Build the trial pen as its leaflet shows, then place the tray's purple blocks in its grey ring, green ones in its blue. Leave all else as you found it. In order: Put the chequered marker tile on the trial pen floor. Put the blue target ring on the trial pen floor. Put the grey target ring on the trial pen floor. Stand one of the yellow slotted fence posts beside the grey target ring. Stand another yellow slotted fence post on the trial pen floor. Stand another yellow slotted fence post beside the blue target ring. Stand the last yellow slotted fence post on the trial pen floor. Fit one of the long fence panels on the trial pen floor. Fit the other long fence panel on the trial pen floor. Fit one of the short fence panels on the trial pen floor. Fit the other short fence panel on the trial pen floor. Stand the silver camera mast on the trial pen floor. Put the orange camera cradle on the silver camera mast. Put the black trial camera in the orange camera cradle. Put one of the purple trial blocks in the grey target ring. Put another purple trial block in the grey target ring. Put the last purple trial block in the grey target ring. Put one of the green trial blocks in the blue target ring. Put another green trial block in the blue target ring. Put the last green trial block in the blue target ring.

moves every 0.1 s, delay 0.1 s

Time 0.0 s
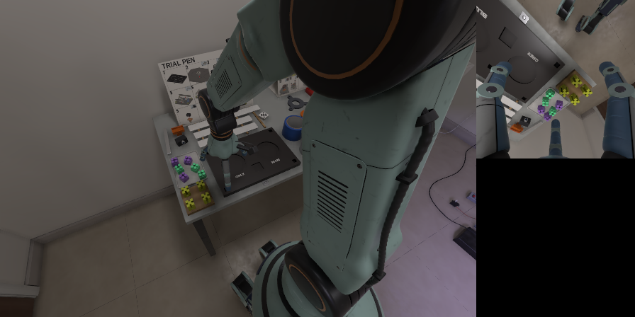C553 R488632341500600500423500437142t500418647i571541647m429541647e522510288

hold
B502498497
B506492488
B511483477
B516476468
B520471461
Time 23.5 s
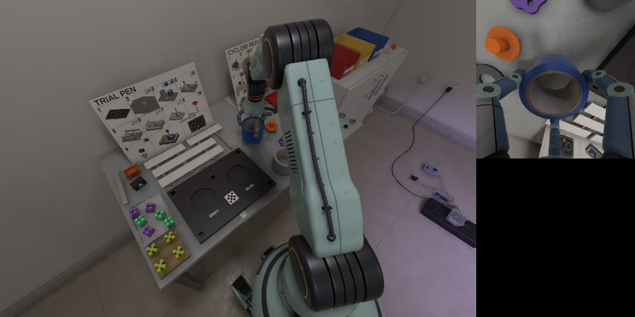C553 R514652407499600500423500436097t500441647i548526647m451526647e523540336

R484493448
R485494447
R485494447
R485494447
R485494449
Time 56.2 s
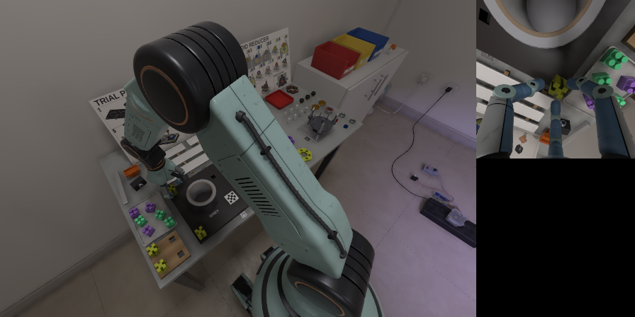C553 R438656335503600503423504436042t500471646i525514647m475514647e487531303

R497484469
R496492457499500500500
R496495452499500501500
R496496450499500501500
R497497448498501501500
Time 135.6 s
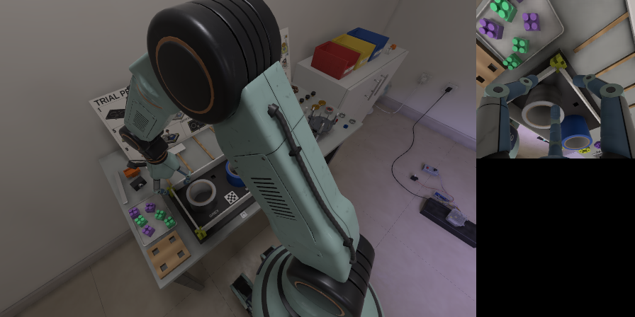C553 R442648337502600502539497592063t500460647i534520646m465520646e493526301

R485500528501481501500
R484500528501481501500
R485500528501482501500
R485501528501482501500
R485502528501481501500
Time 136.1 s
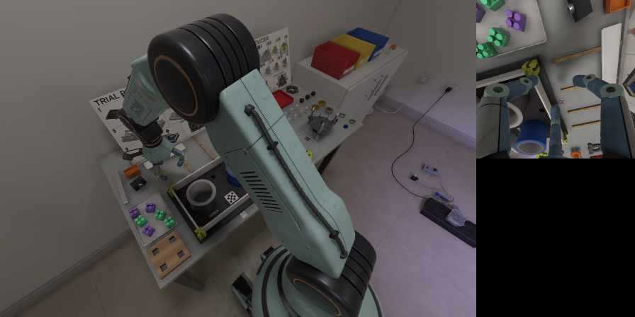C553 R434648353500600503504497600063t500460647i534520646m465520646e488534308

R485503527501482501500
R486504528501482500500
R486506528501481500500
R485509528501481501500
R485510528501482501500
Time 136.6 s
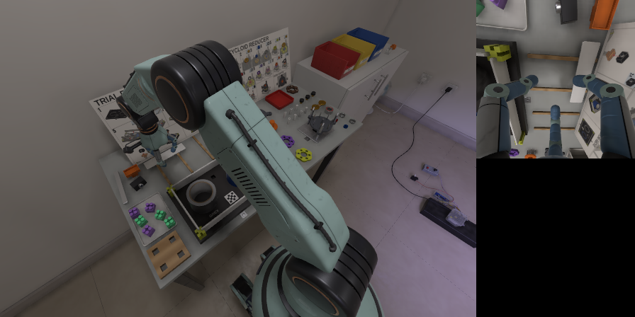C553 R425651368498600504469496595063t500460647i534520646m465520646e483545316

R485511527501482501500
R485511527502482501500
R487512525502483501500
R489515521501486500500
R492519515501490500500
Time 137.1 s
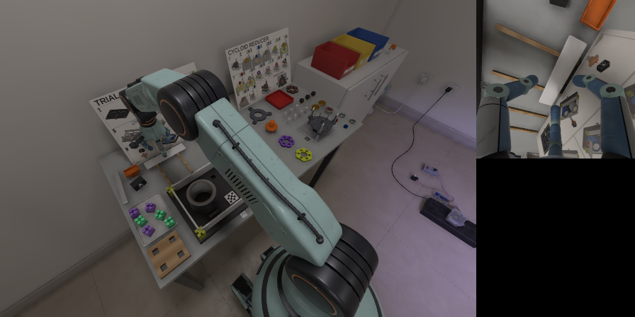C553 R418657382496600505441494581063t500460647i534520646m465520646e478561324

R495519509501494501500
R498515504
R499508501
hold
hold
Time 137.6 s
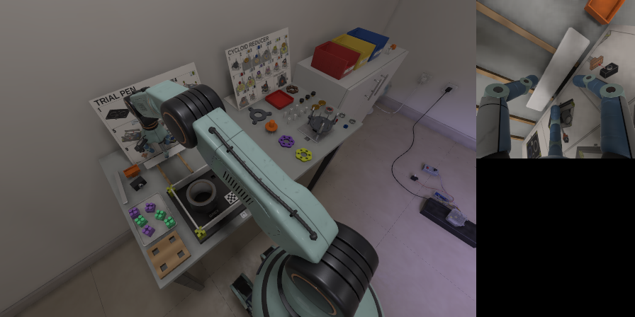C553 R416663384495600505437493577063t500460647i534520646m465520646e477567326

hold
hold
R500509501
R500518501
R500521501
R500518501
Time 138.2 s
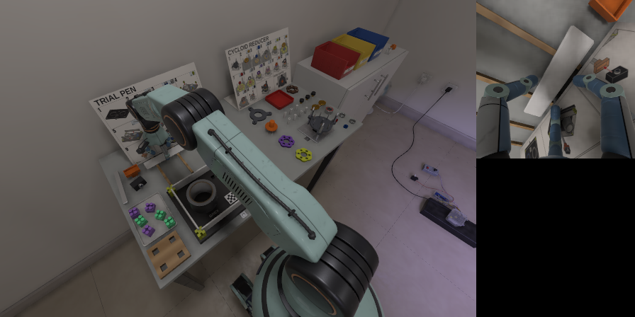C553 R416669385495600505437493577063t500460647i534520646m465520646e476571327

R500511500
R500504500
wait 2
Rt500512500i490494500m510495500
hold
Rt500509500i490494500m510495500
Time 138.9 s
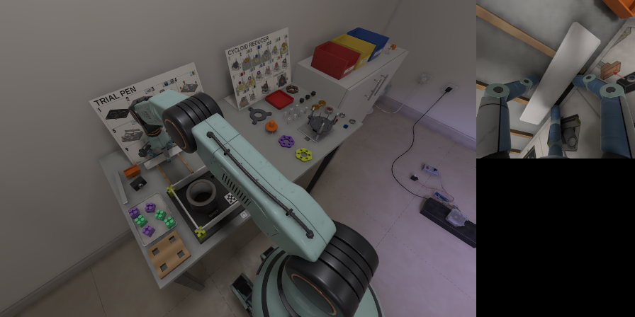C553 R416672385495600505437493577057t500464647i531518647m469519647e476572328

Rt500504498i499497499m500498499
Rt500507497i495495497m503495498
Rt500511496i491492495m507492496
R500500500m508492497
Ri491493497m509493497
